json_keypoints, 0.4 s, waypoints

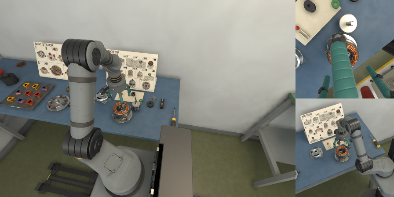R 220 -413 147, -1 -2 -100, -100 -1 1, 123. Base. Camera -45 93 815, 12 -64 -76, -98 -18 0
{"arm": {"points": [220.5, -411.1, 266.9, 291.0, -412.4, 146.4, 148.3, -413.5, 147.4]}, "base": [0.0, 0.0, 0.000]}

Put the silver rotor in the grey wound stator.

{"arm": {"points": [159.3, -463.0, 297.0, 203.9, -463.9, 176.5, 112.2, -462.5, 177.5]}}
